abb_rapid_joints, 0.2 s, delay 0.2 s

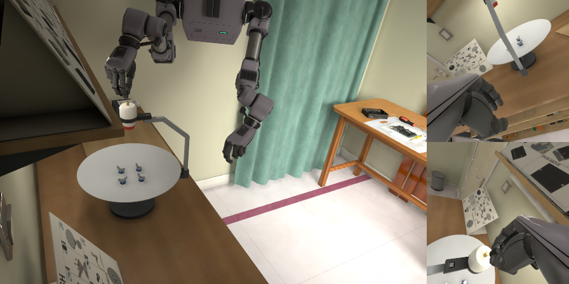R joints 62 -7 62 -15 -88 15, 730 -233 461, 0 0 -100, 97 -25 0, 6, tips 15 37 124, 22 61 126, 5 55 125, -12 43 56, -28 40 51. L joints 37 -7 67 19 -77 -43, 647 139 204, 0 0 -100, -70 72 0, 23, tips 15 -28 124, 22 -66 125, 5 -65 125, -11 -40 66, -27 -38 60. Torso joints 630. Base. Camera 1672 52 857, -87 1 -50, -4 100 9
T_ROB_R: MoveAbsJ [61.8,-7.1,62.1,-15.1,-88.5,15.4], vmax, fine, tool0;
T_ROB_R: g_MoveTo 6.4;
T_ROB_R: Set_thumb [15.1,36.8,124.5];
T_ROB_R: Set_index [21.7,61.1,125.6];
T_ROB_R: Set_middle [5.0,55.2,124.9];
T_ROB_R: Set_ring [-11.8,42.7,55.7];
T_ROB_R: Set_little [-27.7,40.2,50.8];
T_ROB_L: MoveAbsJ [36.9,-6.6,67.4,19.5,-76.7,-43.0], vmax, fine, tool0;
T_ROB_L: g_MoveTo 23.0;
T_ROB_L: Set_thumb [15.2,-27.9,123.8];
T_ROB_L: Set_index [22.2,-66.2,125.1];
T_ROB_L: Set_middle [5.0,-65.5,125.2];
T_ROB_L: Set_ring [-11.3,-39.9,65.9];
T_ROB_L: Set_little [-27.0,-37.6,59.6];
Set_torso [630.1];
Set_base [0.0,0.0,0.0];

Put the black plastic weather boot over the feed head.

T_ROB_R: MoveAbsJ [61.5,-7.2,62.2,-15.2,-88.2,15.6], vmax, fine, tool0;
T_ROB_R: g_MoveTo 0.0;
T_ROB_R: Set_thumb [15.9,45.7,121.4];
T_ROB_R: Set_index [20.7,53.3,122.8];
T_ROB_R: Set_middle [5.0,53.6,123.7];
T_ROB_R: Set_ring [-11.7,42.8,55.6];
T_ROB_R: Set_little [-27.5,40.2,50.7];
T_ROB_L: Set_thumb [15.2,-28.0,124.2];
T_ROB_L: Set_index [22.2,-66.0,125.1];
T_ROB_L: Set_middle [5.0,-65.4,125.2];
T_ROB_L: Set_ring [-11.5,-39.8,65.7];
T_ROB_L: Set_little [-27.1,-37.8,60.0];
